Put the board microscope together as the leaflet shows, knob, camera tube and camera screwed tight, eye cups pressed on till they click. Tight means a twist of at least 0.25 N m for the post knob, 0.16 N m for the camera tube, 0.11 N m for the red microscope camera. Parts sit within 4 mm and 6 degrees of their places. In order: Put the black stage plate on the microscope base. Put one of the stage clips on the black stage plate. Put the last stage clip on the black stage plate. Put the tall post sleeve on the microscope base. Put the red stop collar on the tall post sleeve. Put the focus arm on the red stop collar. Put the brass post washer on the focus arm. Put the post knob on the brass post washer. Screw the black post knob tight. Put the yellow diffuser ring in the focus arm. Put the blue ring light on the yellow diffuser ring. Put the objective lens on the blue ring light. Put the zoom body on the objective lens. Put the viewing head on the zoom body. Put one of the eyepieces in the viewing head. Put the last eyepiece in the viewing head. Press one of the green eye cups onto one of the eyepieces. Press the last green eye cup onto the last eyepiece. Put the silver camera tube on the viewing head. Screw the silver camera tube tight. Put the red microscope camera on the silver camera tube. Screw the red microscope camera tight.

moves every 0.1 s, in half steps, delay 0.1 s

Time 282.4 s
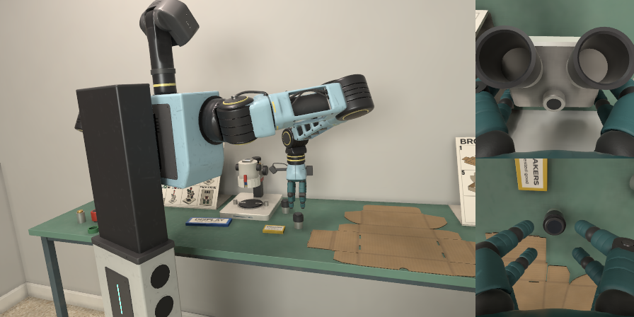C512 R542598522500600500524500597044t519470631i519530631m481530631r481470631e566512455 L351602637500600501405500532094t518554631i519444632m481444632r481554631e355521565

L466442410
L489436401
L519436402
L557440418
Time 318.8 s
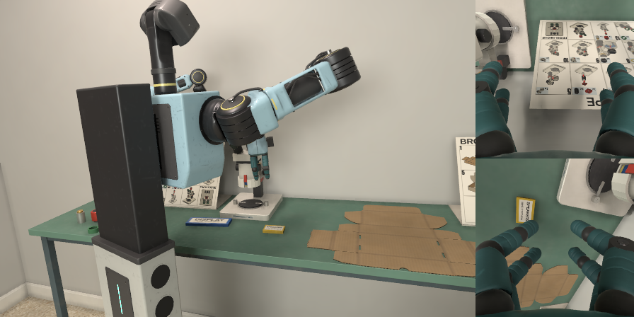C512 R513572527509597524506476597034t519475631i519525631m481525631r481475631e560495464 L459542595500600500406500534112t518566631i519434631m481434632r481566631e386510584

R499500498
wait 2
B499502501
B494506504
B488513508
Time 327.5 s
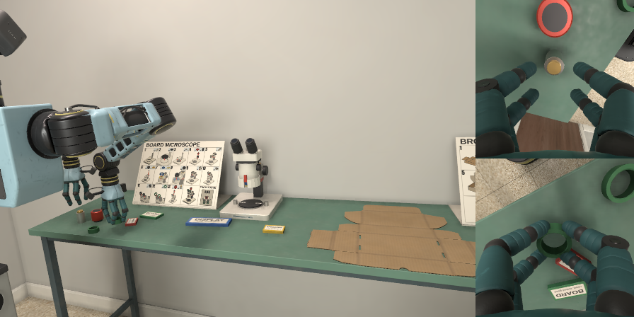C512 R378609537500600501428500570012t520488629i519516630m481512629r481484630e435517502 L330598568500600500502500400039t518528631i519472631m481472631r481528631e259528543

hold
hold
hold
R506474498
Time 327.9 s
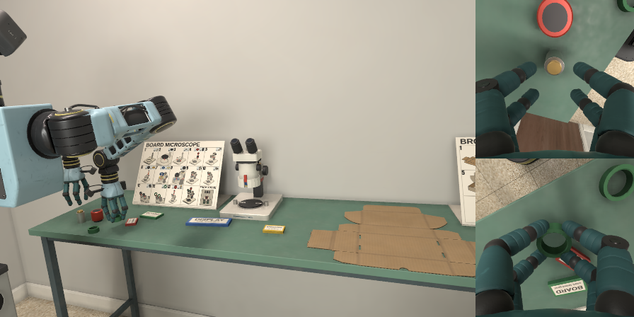C512 R378607537500600500428500570013t520487629i519516630m481513629r481484630e436516502 L330598568500600500502500400039t518528631i519472631m481472631r481528631e259528543

R515448501502502499500e515470488
R540430505506508498500e533454473
R567426508510516499500e550450457
R588430509514520497500
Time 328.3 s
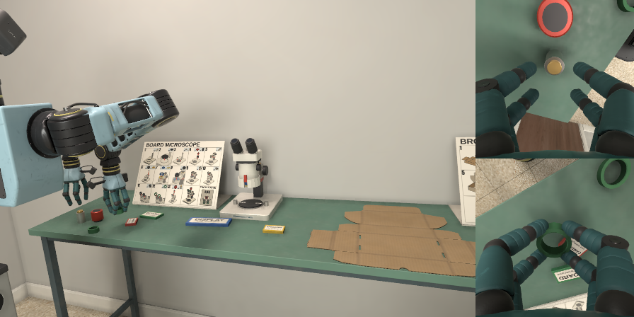C512 R382599538501600503430499572013t521486629i519515630m481514630r481484630e439512500 L330598568500600500502500400039t518528631i519472631m481472631r481528631e259527543

R600434511516524497500
R602438513515524495500
R602440513515524495500
R602440513516524497500e549476430
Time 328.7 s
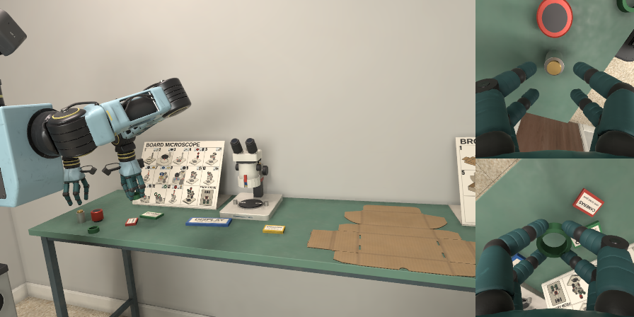C512 R400587541504599512441493580013t521486629i519515630m481514630r481484630e450504489 L330598568500600500502500400039t518528631i519472631m481472631r481528631e259527543

R602440513516524497500e545480429
R602440513516524498500e537484432
R602440513516522498500t497516493i501472484m501474486r501529483
R602440513518522498500i501472484m501474486r501529483
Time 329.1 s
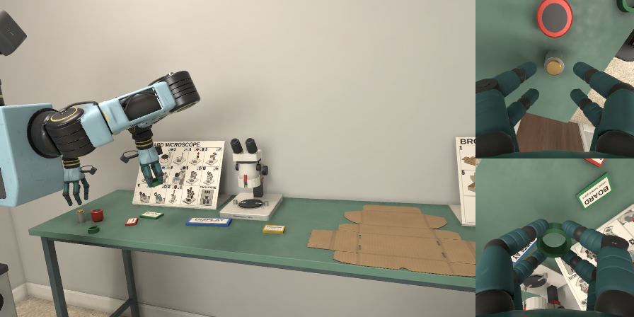C512 R418576544507598521453484587013t521486629i519515630m481514630r481484630e459501475 L330598568500600500502500400039t518528631i519472631m481472631r481528631e259527543

R602438513518522498500i501472484m501474486r501529483
R602438513516524498500i501472485m501474486r501529484
R602438513517524500500i501472485m501474486r501529484
R600440513517524500500i501472485m501474486r501529484
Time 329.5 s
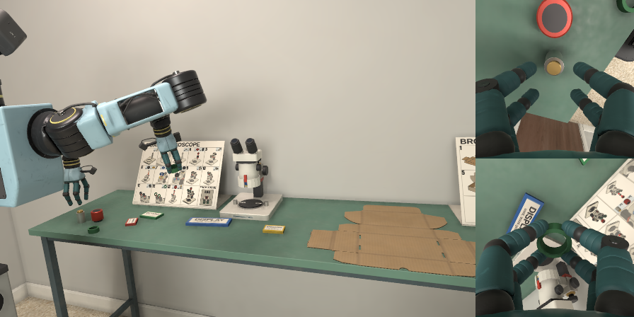C512 R436565546510595530465475590013t520486629i519515630m481514630r481484630e464501463 L330598568500600500502500400039t518528631i519472631m481472631r481528631e259527543

R600440513520522502500i501472484m502474486r501529483e511500454
R600440512520522502500i502472484m502474486r502529483e509502459
R600438513520522502500t498515493i502472484m502474486r502529483e507504466
R600438513520522502500i502472484m502474486r502529483e506506475
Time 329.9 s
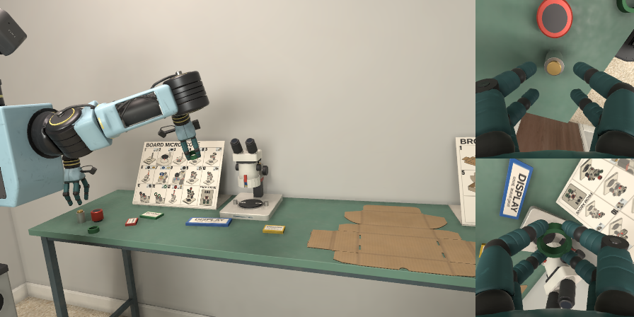C512 R455555549513591539478464591013t520486629i519515630m481514630r481484630e467502454 L330598568500600500502500400039t518528631i519472631m481472631r481528631e259527543

R600440513520522503500i502472484m502474486r502529483e503504480
R600440511520520503500i502472484m502474486r502529483
R600440511520520503500i502472484m502474486r502529483
R596448515518520504500i502472484m502474486r502529483
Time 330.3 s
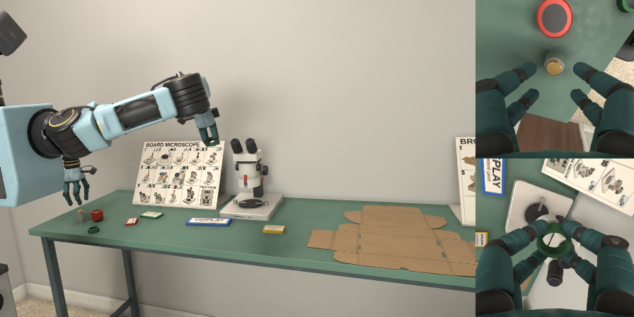C512 R473544552516586548491453588014t520486629i519515630m481514630r481484630e468503449 L330598568500600500502500400039t518528631i519472631m481472631r481528631e259527543

R589462517518518504500i502472484m502474486r502529483
R567494521513514502500i502472484m502474486r502529483
R540518522i502472484m502474486r502529483
R515524514i502472484m502474486r502529483
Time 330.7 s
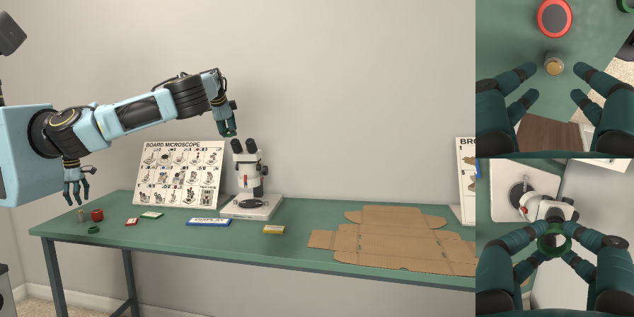C512 R488539556519582554501445583014t520486629i519515630m481514630r481484630e468504450 L330598568500600500502500400039t518528631i519472631m481472631r481528631e259527543

R502514506502500499500i502472484m502474486r502529483
Ri502472484m502474486r502529483
Ri502472484m502474486r502529483
Ri502472484m502474486r502529483
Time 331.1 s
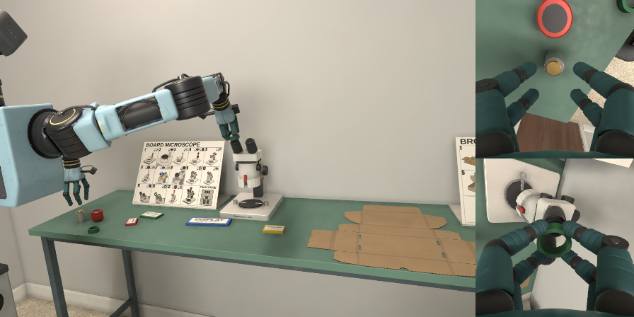C512 R489542557519581555501444583014t520486629i519515630m481514630r481484630e468505451 L330598568500600500502500400039t518528631i519472631m481472631r481528631e259527543

Ri502472484m502474486r502529483
Ri502472484m502474486r502529483
Ri502472484m502474486r502529483
R496498499i502472484m503474486r502529483
Rt497515494i503472484m503474487r503529483
Ri503472484m503474487r503529483
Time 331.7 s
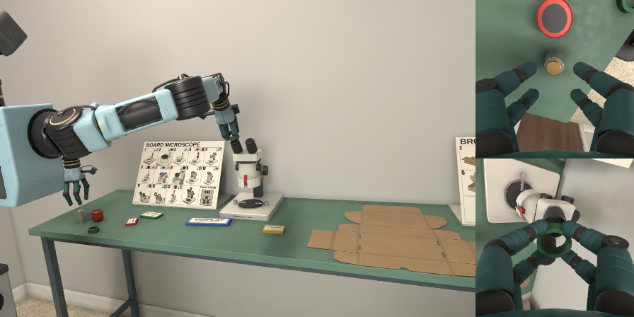C512 R489542557520581555501444583014t520486629i519515630m481514630r481484630e468505451 L330598568500600500502500400039t518528631i519472631m481472631r481528631e259527543

Ri503472484m503474487r503530483
Ri503472484m503474486r503529483
Ri503472484m503473486r503529483
R498504501i503472484m503473486r503529483
R501516508i503472484m503474486r503530483
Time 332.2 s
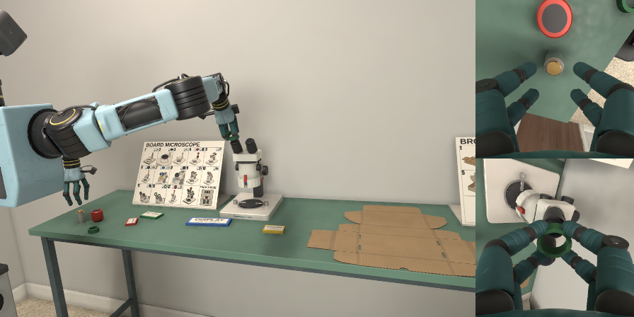C512 R489542557519581555501444583014t519485630i519515630m481514630r481484630e468505451 L330598568500600500502500400039t518528631i519472631m481472631r481528631e259527543

R502524512501502497500i503472484m503474486r503530483
R503524514i503472484m503474486r503530483
R502520512i503472484m503473486r503530483
R501516510i503472484m503473486r503530483
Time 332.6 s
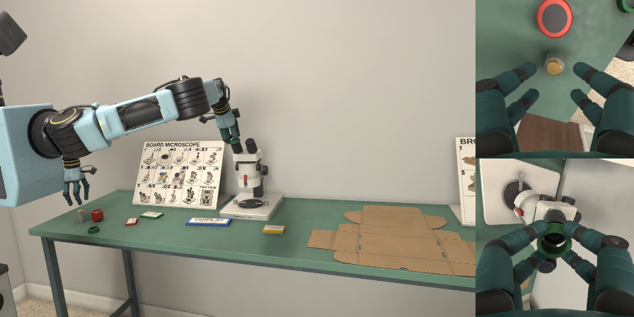C512 R490546560521581555501444583014t519485630i519515630m481514630r481484630e468505453 L330598568500600500502500400039t518528631i519472631m481472631r481528631e259527543

R503512508i503472484m503474486r503530483e496494514
Ri503472484m503474486r503530483
Ri503472484m503473486r503530483
Ri503472484m503473486r503530483
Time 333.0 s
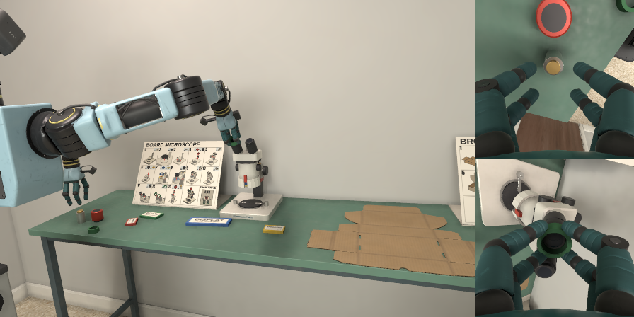C512 R490547561521581555501443582014t519485630i519515630m481514630r481484630e467505455 L330598568500600500502500400039t518528631i519472631m481472631r481528631e259527543

Ri503472484m503473486r503530483
Ri503472484m503474486r503530483
R499500498i503472484m503474486r503530483
R497492492i503472484m503474486r503530483
R497490491i503471484m503473486r503530483
Ri503472484m503474487r503530483
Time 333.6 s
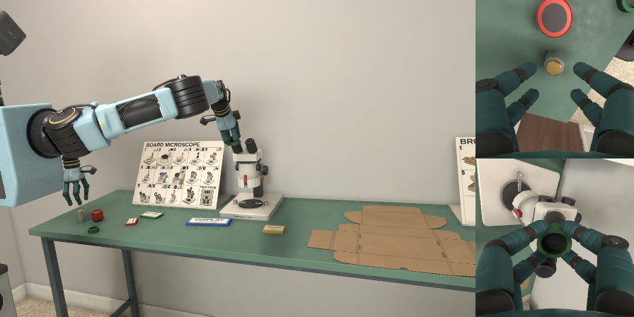C512 R490547561521581555501444583014t519485630i519515630m481514630r481484630e467504454 L330598568500600500502500400039t518528631i519472631m481472631r481528631e259527543

R495492493i503472484m503474487r503530483
Ri503472484m503474487r503530483
Ri503471484m503473486r503530483
Ri503471484m503473486r503530483
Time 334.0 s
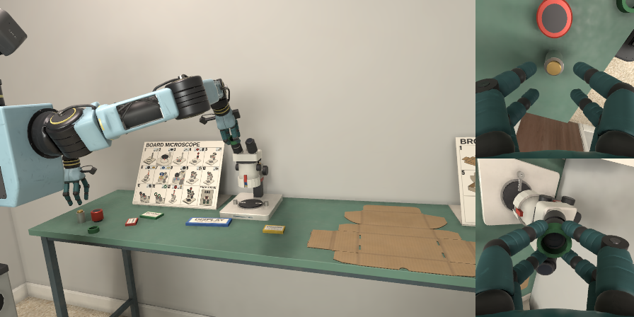C512 R490546560521581555501443582014t519485630i519515630m481514630r481484630e467504453 L330598568500600500502500400039t518528631i519472631m481472631r481528631e259527543

Ri503471484m503474486r503530483
R499500498i503471484m503474487r503530483
R501506502i503471484m504474487r503530483
R501508504t499508497i502485493m502486494r502516493
Rt500499500i500499500m500499500r500499500
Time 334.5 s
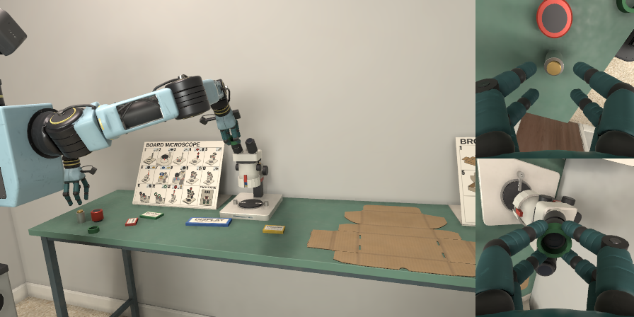C512 R490547561521581555501443582014t519485630i519515630m481514630r481484630e467504454 L330598568500600500502500400039t518528631i519472631m481472631r481528631e259527543

Rt500498500i500502500m500502500r500498500
Rt500496500i500504500m500504500r500496500
R498502501t499490500i500510500m500511500r500490500
Rt499488501i500512500m500512500r500489500
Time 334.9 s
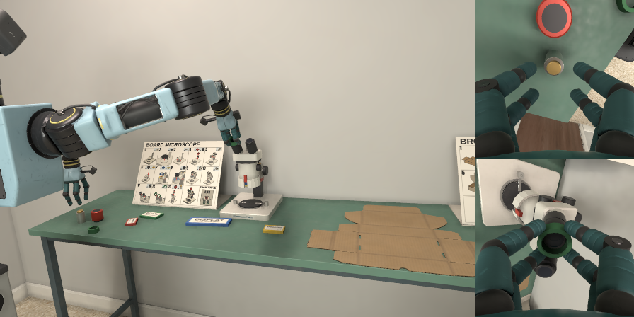C512 R490547561521581555501443582021t520482630i519519630m481518630r481481630e467505454 L330598568500600500502500400039t518528631i519472631m481472631r481528631e259527543

Rt499490501i500511501m500512501
Rt499496501i500505501m500505501r500496501
Ri500501500
Ri500499500m500499500
Rr500501500
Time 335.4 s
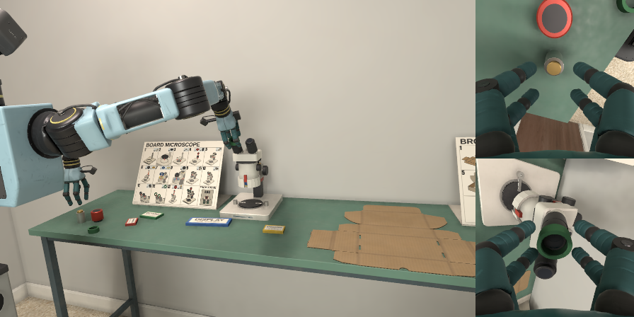C512 R490548561521581555501443582041t518472631i519529631m481529631r481471631e467505454 L330598568500600500502500400039t518528631i519472631m481472631r481528631e259527543

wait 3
R497488491
R491474482
R488460472
R487456469
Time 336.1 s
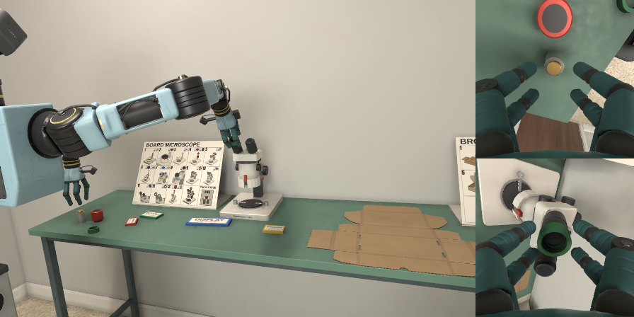C512 R490547560521581555501443582040t518472631i519528631m481528631r481472631e467504453 L330598568500600500502500400039t518528631i519472631m481472631r481528631e259527543

R488462472
hold
R497490492
hold
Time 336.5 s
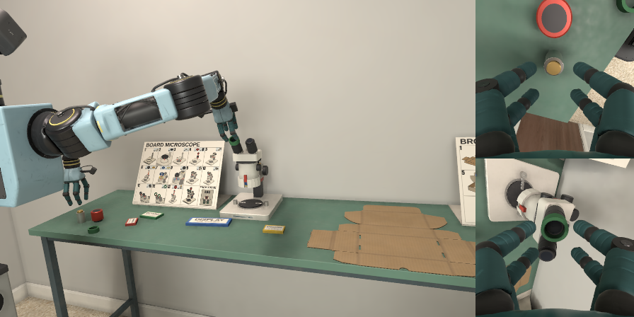C512 R488539555521581555501443582040t518472631i519528631m481528631r481472631e468504449 L330598568500600500502500400039t518528631i519472631m481472631r481528631e259527543

hold
hold
hold
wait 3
R487480488498498501500 L484476502500506500500
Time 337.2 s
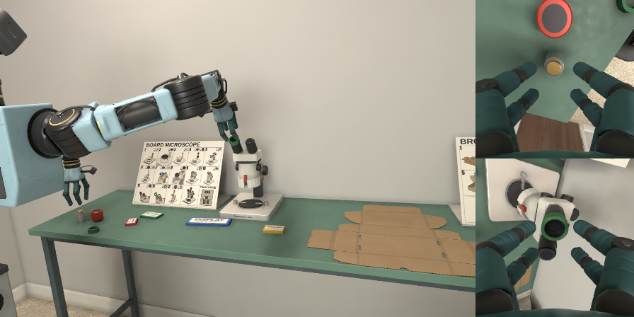C512 R488539555521581555501443582040t518472631i519528631m481528631r481472631e468504449 L330598568500600500502500400039t518528631i519472631m481472631r481528631e259527543

R473466478 L468450505500512500500
R445476475494498502500 L448418510500520500500
R419504480491500503500r500499500 L438404511501524502500e453462474
R399532485486498503500 L443410512501524502500e462466477
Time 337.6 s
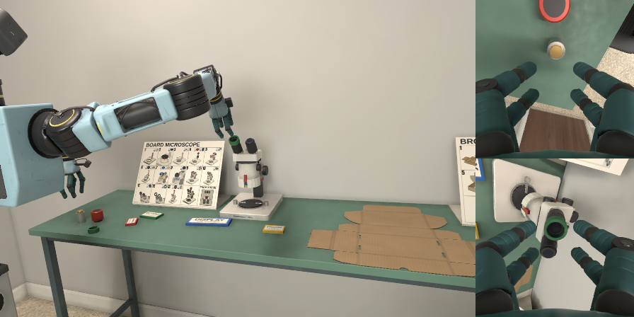C512 R482536552520582554501445584040t518472631i519528631m481528631r481472631e468504447 L324588570500600500494500400039t518528631i519472631m481472631r481528631e255525541

R389546491484498503500t500499500i500501500m500501500e495488517 L455430510498518501500e472472482
R384554490485498505500e494486525 L474460505498512501500
R384554490485498505500e492484532
R383556488483498506500e491484539 L496494499
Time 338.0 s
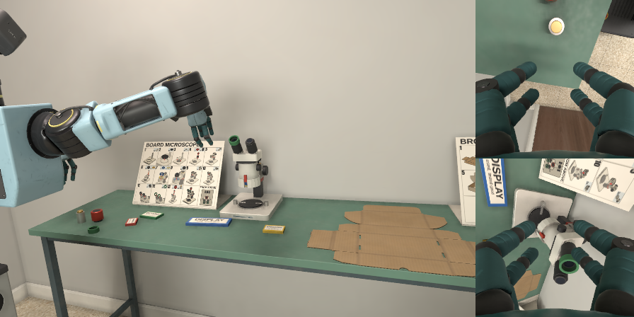C512 R463544550518587547501452588042t518471631i519529631m481529631r481471631e467502449 L317577571501600500483500401039t518528631i519472631m481472631r481528631e249519537

R383556488483496506500r500499500e487484547
R382556489483496506500
R382556489485496505500t500499500i500501500m500501500
R383554488486498507500
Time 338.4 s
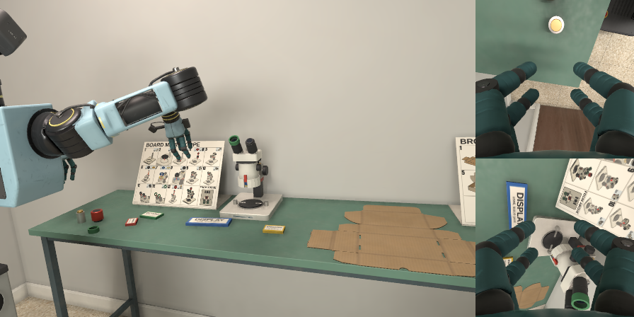C512 R445553549515591539501461592042t518471631i519529631m481529631r481471631e465499456 L317577571500600500483500401039t518528631i519472631m481472631r481528631e249519537

R383554488486498507500
R383554488486498507500e467488573
R383556488485496505500t500499500i500501500m500501500r500499500e460488578
R385556488485496505500e453494582
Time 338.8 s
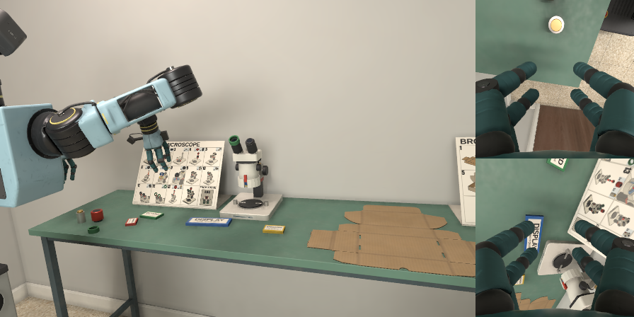C512 R421564547512595529501470595043t518470631i519530631m481530631r481470631e461497469 L317577571500600500483500401039t518528631i519472631m481472631r481528631e249519537

R386554489486496507500e450504581
R384554490486498507500r500499500e446510581
R383556488486498507500t500499500i500501500m500501500e439516581
R383554488486496507500e434522578
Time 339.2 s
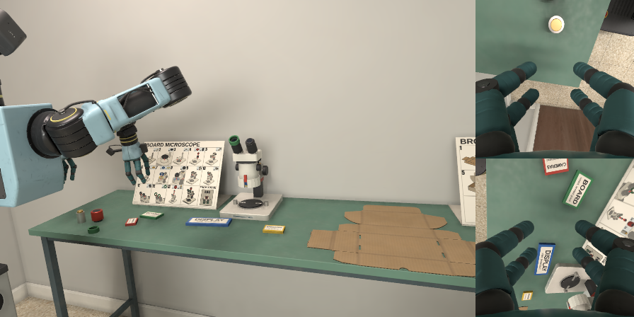C512 R401575545508598520501480598045t518469631i519530631m481530631r481470631e452497483 L317577571500600500483500401039t518528631i519472631m481472631r481528631e249519537

R383554488486496507500r500499500e430528573
R384554490486496507500e425532569
R386556489487498507500
R386554489487498507500
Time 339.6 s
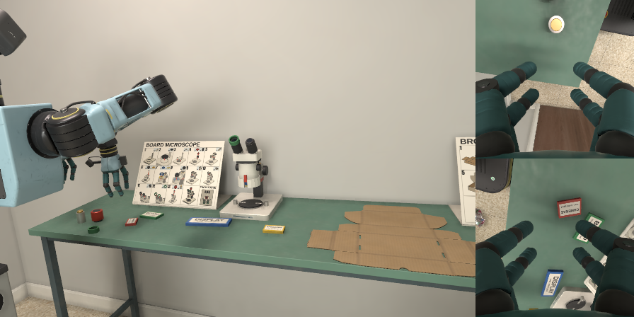C512 R380585543505599511499489599046t518469631i519531631m481531631r481469631e439501497 L317577571500600500483500401039t518528631i519472631m481472631r481528631e249519537

R386556489487498507500t500499500i500501500m500501500r500499500
R395560491488498508500
R408566492490498508500
R439564494494498506500e442550523
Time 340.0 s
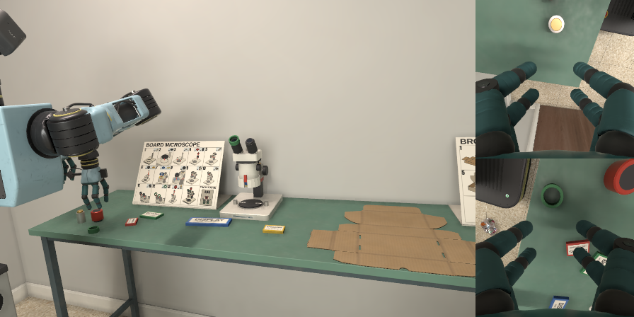C512 R360595541502600502499498600047t518468631i519531631m481531631r481468631e424510507 L317577571500600500483500401039t518528631i519472631m481472631r481528631e249519537

R467558497e462538513
R491538499 Le503502501
R499518498
hold
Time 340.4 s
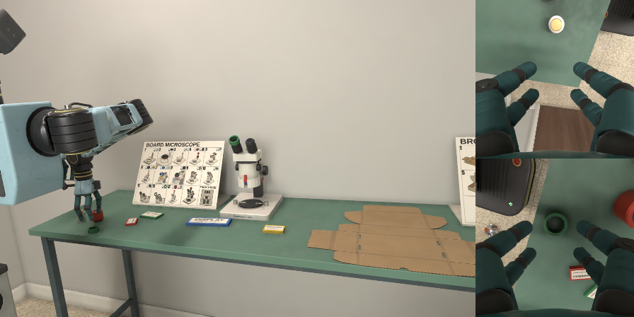C512 R353605541500600500498500600047t518468631i519531631m481532631r481468631e416517510 L317577571500600500483500401039t518528631i519472631m481472631r481528631e249518537

hold
hold
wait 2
R504500499
R506500498
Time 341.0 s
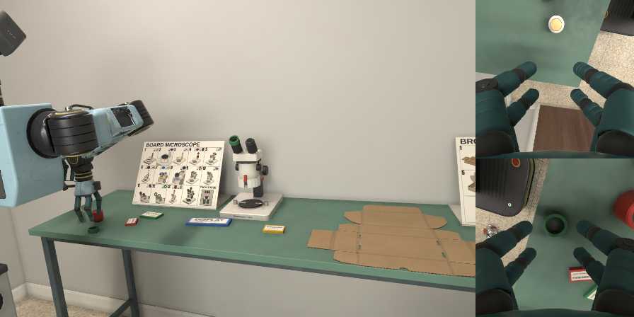C512 R353605541500600500498500600047t518468631i519531631m481532631r481468631e416518510 L317577571500600500483500401039t518528631i519472631m481472631r481528631e249519537

hold
hold
hold
R501518497e491508503
R501536497499500498500e486518503
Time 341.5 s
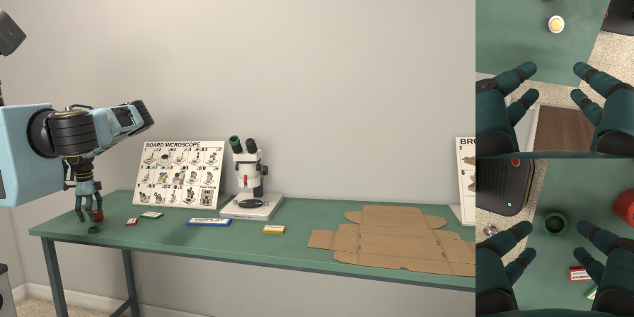C512 R354605541500600500498500600047t518468631i519531631m481532631r481468631e417518510 L317577571500600500483500401039t518528631i519472631m481472631r481528631e249519537

R501552497e480530505
R501556497e484534502
R502552499e489530500
R501540497
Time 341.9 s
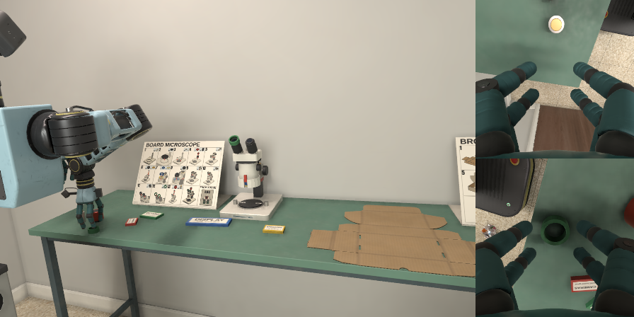C512 R354613541501600500498500600047t518468631i519532631m481532631r481468631e414522510 L317577571500600500483500401039t518528631i519472631m481472631r481528631e249520537

hold
R501508497
hold
hold
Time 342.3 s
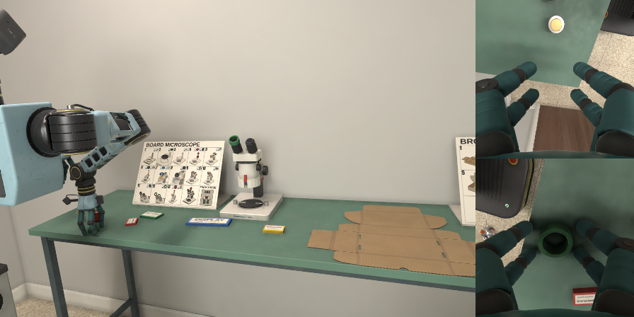C512 R354618541501600500498500600047t518468631i519532631m481532631r481468631e413525510 L317577571500600500483500401039t518528631i519472631m481472631r481528631e249519537

Rt500505500i500495500m500495500r500505500
hold
Rt500505500m500495500r500505500
Rt500505500i500495500m500495500r500505500
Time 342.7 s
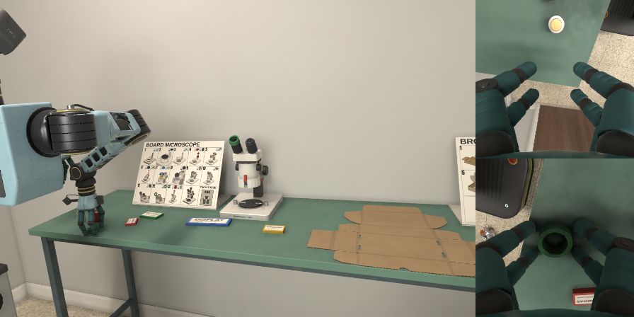C512 R354618541501600500498500600040t518472631i519528631m481528631r481472631e413525510 L317577571500600500483500401039t518528631i519472631m481472631r481528631e249519537

Rt500505500i500495500m500495500r500505500
Rt500505500m500495500r500505500
Rt500505500i500496500m500495500r500505500
R501500497t500505500i500496500m500495500r500505500
